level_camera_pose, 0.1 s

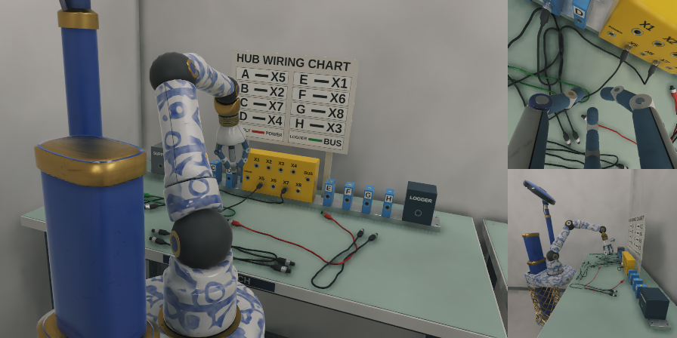R -39 398 1255, 12 96 25, 89 0 -45, 28, tips 0 -22 146, 19 11 147, -19 11 147. Base. Camera 545, 2 31 95, 100 -6 0
R490599564512596525589500455028t500500500i500500500m500500500 B500500500

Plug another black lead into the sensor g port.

R504600557513596523588499453028t500499500
